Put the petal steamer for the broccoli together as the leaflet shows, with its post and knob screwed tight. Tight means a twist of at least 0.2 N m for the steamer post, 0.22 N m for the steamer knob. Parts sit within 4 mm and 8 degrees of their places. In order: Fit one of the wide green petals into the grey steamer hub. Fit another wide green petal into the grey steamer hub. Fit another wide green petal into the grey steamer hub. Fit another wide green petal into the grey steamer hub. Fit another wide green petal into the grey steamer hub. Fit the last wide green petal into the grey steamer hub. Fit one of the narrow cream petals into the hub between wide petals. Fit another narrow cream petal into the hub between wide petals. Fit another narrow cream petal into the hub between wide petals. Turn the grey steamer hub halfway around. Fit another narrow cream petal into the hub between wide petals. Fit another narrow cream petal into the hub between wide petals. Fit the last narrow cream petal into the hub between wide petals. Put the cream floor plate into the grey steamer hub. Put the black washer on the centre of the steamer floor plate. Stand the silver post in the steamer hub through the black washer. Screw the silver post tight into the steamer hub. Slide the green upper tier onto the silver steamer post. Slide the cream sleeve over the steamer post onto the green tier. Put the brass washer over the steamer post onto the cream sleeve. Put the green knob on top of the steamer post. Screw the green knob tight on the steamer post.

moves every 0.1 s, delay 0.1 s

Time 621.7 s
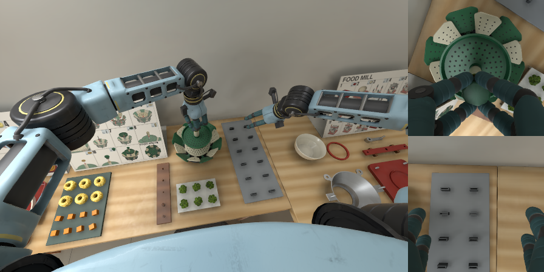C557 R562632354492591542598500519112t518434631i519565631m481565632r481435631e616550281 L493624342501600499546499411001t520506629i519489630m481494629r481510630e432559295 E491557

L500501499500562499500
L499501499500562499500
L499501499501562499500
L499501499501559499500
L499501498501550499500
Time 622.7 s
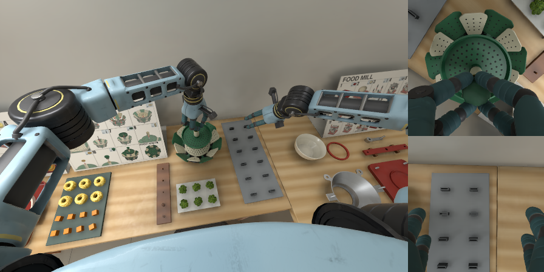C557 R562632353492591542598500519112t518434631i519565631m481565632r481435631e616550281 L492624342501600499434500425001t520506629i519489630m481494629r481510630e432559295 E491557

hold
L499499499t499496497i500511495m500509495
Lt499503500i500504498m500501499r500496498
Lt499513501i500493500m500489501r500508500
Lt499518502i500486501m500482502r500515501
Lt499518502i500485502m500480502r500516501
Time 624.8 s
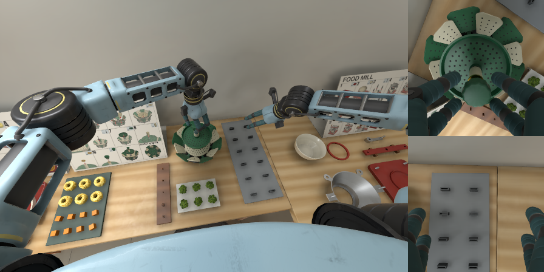C557 R562632353492591542598500519112t518434631i519565631m481565632r481435631e616550281 L493624342501600499570499429034t518525631i519475631m481474631r481525631e432560295 E491557

L499500498500429501500
L499499498500430501500
L499499498499430500500
L499499499499429500500
L499499499499429501500
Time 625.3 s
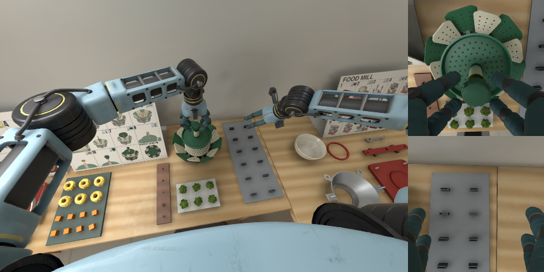C557 R562632353492591542598500519112t518434631i519565631m481565632r481435631e616550281 L493624342501600499598499521034t518525631i519475631m481474631r481525631e432560295 E491557

L499499498499429501500
L499499498500429501500
L499499498500429501500
L499499498499429501500
L500499498499429501500
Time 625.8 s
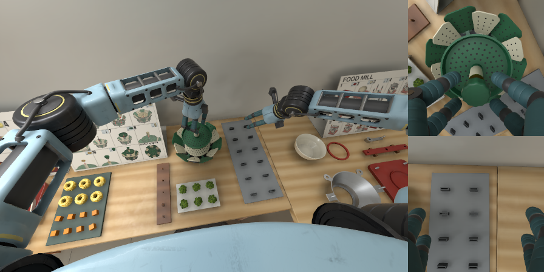C557 R562632353492591542598500519112t518434631i519565631m481565632r481435631e616550281 L492624342501600499535501594034t518525631i519475631m481474631r481525631e432561295 E491557

L500499499499429501500
L500499499499430501500
L499499499499430501500
L499499499499429501500
L499499499500429501500
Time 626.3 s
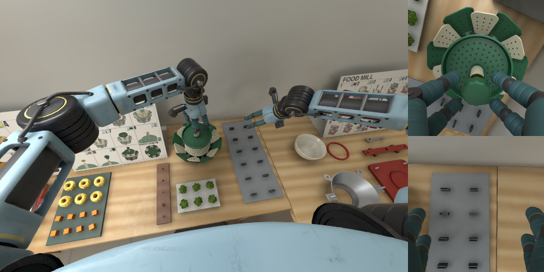C557 R562632353492591542598500519112t518434631i519565631m481565632r481435631e616550281 L493624342501600499433502574034t518525631i519475631m481474631r481525631e432562295 E491557

L499500499500429501500
L499500499500433500500
L498500499499442500500
L498499499499456500500
L499499499500474500500
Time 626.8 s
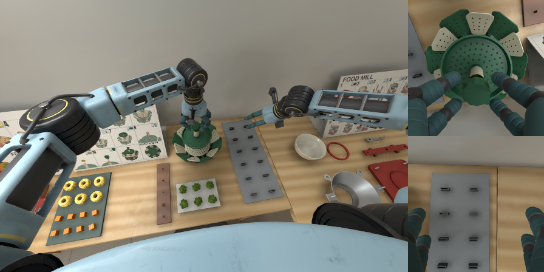C557 R562632353492591542598500519112t518434631i519565631m481565632r481435631e616550281 L492624342501600499400501500034t518525631i519475631m481474631r481525631e432564294 E491557

L499499499500488500500
hold
L499499499500499500500
hold
Lt500497500i500502500m500502500r500498500
Lt500488500i500512500m500512500r500488500
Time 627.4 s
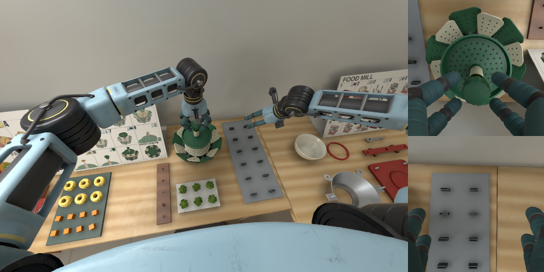C557 R562632353492591542598500519112t518434631i519565631m481565632r481435631e616550281 L492624342501600499401501484034t518525631i519475631m481474631r481525631e432564294 E491557

Lt500488500
Lt500489500i500512500m500512500r500488500
Lt500497500i500505500m500505500r500495500
Lt500498499i500502499m500501499r500499499
Lt500494498i500507497m500505498r500495498
Lt500491496i500511495m500509496r500491496
